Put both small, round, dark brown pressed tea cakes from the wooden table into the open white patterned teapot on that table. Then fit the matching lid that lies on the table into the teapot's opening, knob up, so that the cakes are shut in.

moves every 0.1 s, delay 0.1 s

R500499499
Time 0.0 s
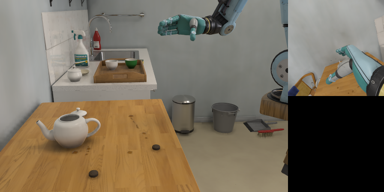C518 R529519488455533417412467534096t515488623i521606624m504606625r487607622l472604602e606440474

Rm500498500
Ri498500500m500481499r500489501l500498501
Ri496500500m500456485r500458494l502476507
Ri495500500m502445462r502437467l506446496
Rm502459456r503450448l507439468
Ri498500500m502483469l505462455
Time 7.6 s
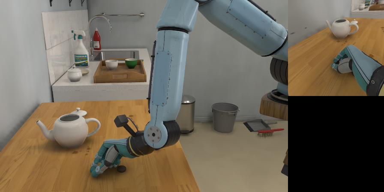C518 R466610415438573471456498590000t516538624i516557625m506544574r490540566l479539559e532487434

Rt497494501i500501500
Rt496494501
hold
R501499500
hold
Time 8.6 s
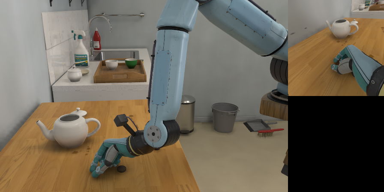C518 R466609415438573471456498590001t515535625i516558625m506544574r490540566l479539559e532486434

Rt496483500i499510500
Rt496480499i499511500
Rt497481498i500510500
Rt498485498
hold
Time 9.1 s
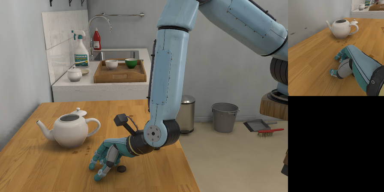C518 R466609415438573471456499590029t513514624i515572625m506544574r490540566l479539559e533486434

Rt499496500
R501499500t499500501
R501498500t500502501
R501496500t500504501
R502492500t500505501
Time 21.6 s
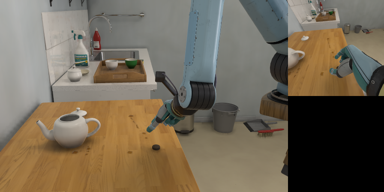C518 R510591449439577518527499596024t515520625i515574625m507544574r490540566l479539560e553463438

R520527496
R510515498
hold
hold
hold
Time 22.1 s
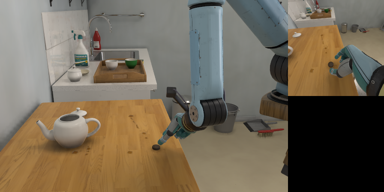C518 R517600448440578520530499596024t515520625i515574625m507544574r490540566l479539560e546470432

R496505504
R491510508
R488517510
R489519510
R492519507
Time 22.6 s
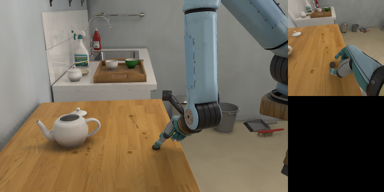C518 R514604450441578520530499595024t515520625i515574625m507544574r490540566l479539560e543473433

R495515505
R498511502
R499509501
hold
hold
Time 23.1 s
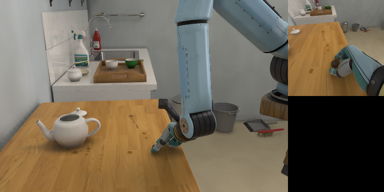C518 R512610452440578519530499596024t517520625i515574625m507544574r490540566l479539560e538479432

Rt497499500
hold
Rt496499500
Rt497501500i499499500
Rt498505500i500496500
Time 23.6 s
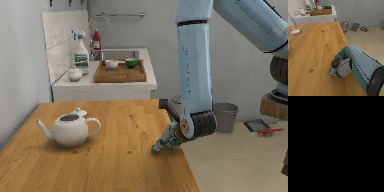C518 R512610452440578519530499596024t517520624i515574625m507544574r490540566l479539560e538479433

R500501501t498509500i500492500
Rt498512500i500489500
Rt497512500i500488500
Rt498502499i500497499
Rt498505498i500494498m500500498r500500498l500500499
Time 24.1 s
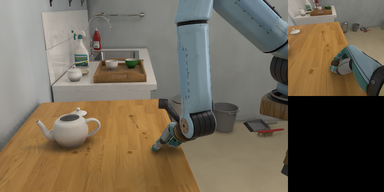C518 R512609452440578520530499595011t517529625i515566626m507544574r490540566l479539560e538479433

Rt499507497i501493497m500500497r500500497l500500497
R500500499t498507498m500500497
R500494499m500500497r500500497l501500497
R498486500500499500500i500494499m500500497r500500497
R491472502500497501500t499505499i500495499m500500497l501501498
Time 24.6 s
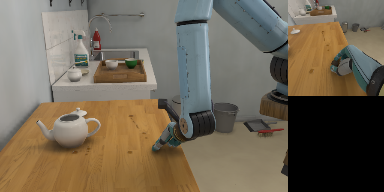C518 R511609452440578520529499596010t516530624i516565625m507544570r490540562l479539556e538479433

R482462504500494501500t501503500i500497500m500500497r500501498l500501498
R470458506500492502500
R461459508500490502500r500501499
R452463509500489503500t501504499i501495499m500500501
R447467510500488503500
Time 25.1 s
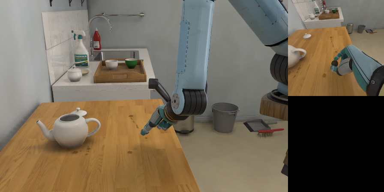C518 R498592454437577512518499598011t516529625i515566625m507544567r490541560l479540554e549465441

R445470511500487503500
R444472511501487503500
R444472511501487503500t500506499i500494499l500500501
R444473511500487503500m500500499
R443475511500488503500t500507498i500493498m500500498r499501499l500501499
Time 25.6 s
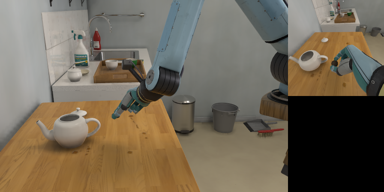C518 R473580457433574500499499600010t517530625i515566626m507544568r490541560l479540554e552462449

R443478511500488503500t500508498i501492498
R442486510500489503500m499501498r500501498
R444493510500491503500l500500499
R453502508500494502500
R465508506
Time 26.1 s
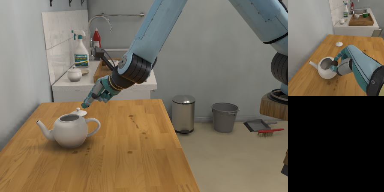C518 R450575460431572491485499599010t516530624i515565625m506545565r490542558l478541553e549464453

R481507503
R492504501t501507499i501493499
Rt501505499i501495499m500500501r500500501
Rm500499502l501500501
Rr500500502l501499502
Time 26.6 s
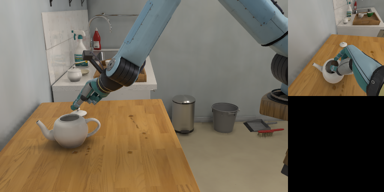C518 R443577461431572490484499599010t517530625i515565626m506545565r490542558l478541553e544469454

R500500500t500505499m500500502
R494504500
R488509500
R486514501e486515496
R489517501
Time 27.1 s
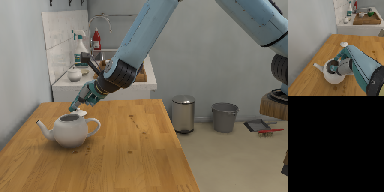C518 R440580461431572489484499599010t517530625i515565626m506544567r490542560l479540554e541472454

R494516500
R498513499
R500507499
hold
hold
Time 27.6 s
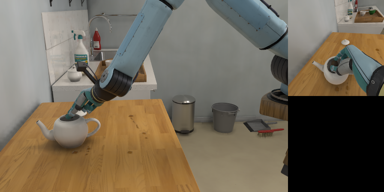C518 R438585461431572489484499599010t517530625i515565626m506544567r490542560l479540554e537476453

hold
Rt500504499i500496499
Rt500501500i500499500
Rt500499500i500501500
hold
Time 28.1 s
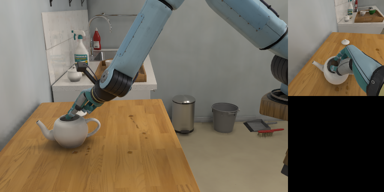C518 R438585461431572489484499599011t517529625i515566626m506544568r490542560l479540554e537476453

Rt500499500i500501500
Rt500499500i500501500
Rt500497500i500503500
Rt500494500i500504500m500500502r500500502l500500502
Rt499495500m500499503l500499502
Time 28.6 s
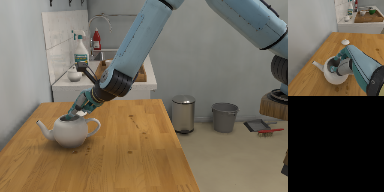C518 R438585461431572489484499599015t517526625i515569626m506544568r490542560l479540554e537476453

Rm500499504l500499504
Rm500499504r499500502
Rm500500502
Rm500500502r500500502l500500501
Rt499500500
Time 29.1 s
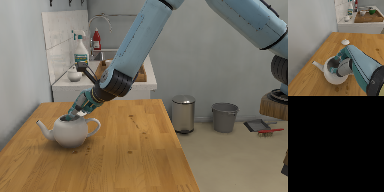C518 R438585461431572489484499599020t516522625i515572626m506543573r490542563l478539559e537476453

hold
Rm500501501r500499501
hold
Rr500499501
R501497500r500499501
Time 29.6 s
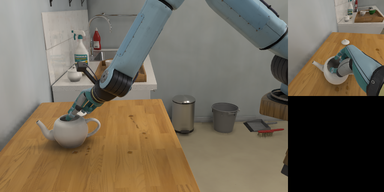C518 R438585461431572489484499599020t515522625i515572626m506544574r490541565l478539559e537476453

R501490502500501500500
R500482506
R500475519500503500500
R500474533500505501500
R499482547500507501500
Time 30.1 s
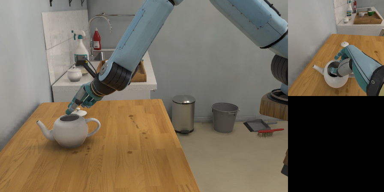C518 R437578467431571492487499599020t515522625i515572626m506544574r490540566l478539559e540472455

R499493556500509501500
R499503560500510501500
R499507561500510501500
R499510560500510502500
R499512561501510502500
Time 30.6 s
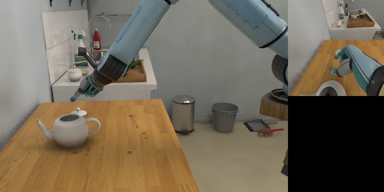C518 R436578489429571500499499600020t515522625i515572626m506544574r490540566l478539559e539474462

R499516559501509502500
R499520557500509501500
R499526552500508501500
R500531546500507501500
R500532533500505501500
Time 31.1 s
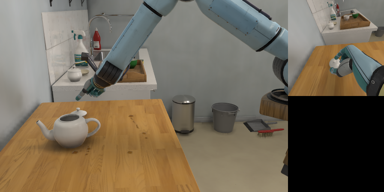C518 R434587514428569510513499599020t515522625i515572626m506544574r490540566l478539559e534482471

R501528523
R500517510
R501508504
hold
hold
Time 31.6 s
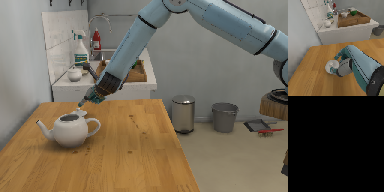C518 R433596522428569512516499599020t515522625i515572626m506544574r490540566l478539559e529491476

hold
R496503503
R491507506
R486513508
R486515508
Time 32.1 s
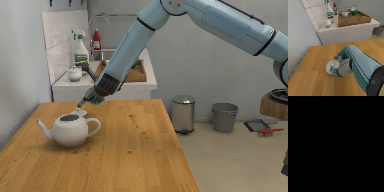C518 R431598524429569512516499599020t515522625i515572626m506544574r490540566l478539559e528493477

R489514506
R493511504
R496508502
R499507500
R500504500
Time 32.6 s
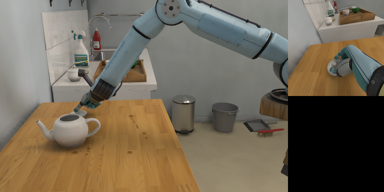C518 R427604526428569512516499599020t515522625i515572626m506544574r490540566l478539559e524500478

hold
hold
hold
Rt500505500i500495500
Rt500507500i500493500
